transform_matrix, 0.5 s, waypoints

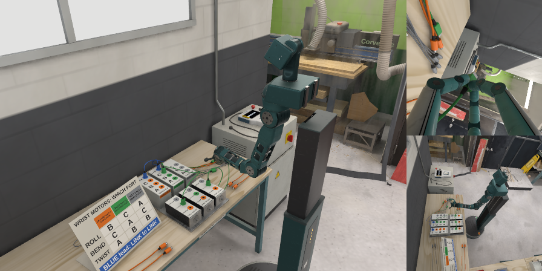R 545 -241 179, 49 -85 -20, -10 -28 96, 11, tips 0 -19 151, -3 -2 147, -17 10 152. Base. Camera -475 1187 1252, 56 -68 -48, -78 -63 -2
matrix: 0.864 -0.096 0.494 0.545 0.454 -0.276 -0.847 -0.241 0.217 0.956 -0.195 0.179; gripper: 0.011; thumb: 0.000 -0.019 0.151; index: -0.003 -0.002 0.147; middle: -0.017 0.010 0.152
base: 0.000 0.000 0.000

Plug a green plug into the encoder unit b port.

matrix: 0.771 0.101 0.629 0.568 0.637 -0.095 -0.765 -0.201 -0.017 0.990 -0.137 0.207; gripper: 0.000; thumb: -0.001 0.001 0.140; index: -0.005 -0.004 0.145; middle: 0.005 -0.010 0.135
